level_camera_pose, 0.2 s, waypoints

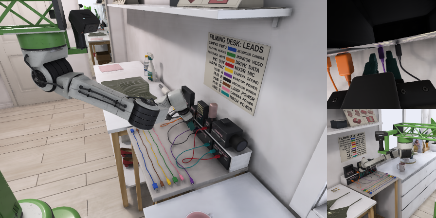R 154 632 938, 40 91 15, 35 0 -94, 21. Base. Camera 1492, 0 48 88, 100 1 0
R538658485540591515535500406021 B500500500

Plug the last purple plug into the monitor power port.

R535651482540591514533500406021
